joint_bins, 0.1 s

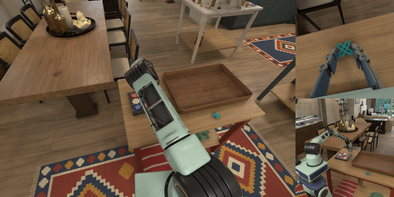R joints -23 79 -34 56 66 28 139, 812 112 31, 51 9 -86, 20 -98 1, 39. Torso joints 430. Base. Camera -3 129 762, 64 -5 -76, -8 -100 0

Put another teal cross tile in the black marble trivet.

128 128 128 128 128 128 128 51 128 128 128 128
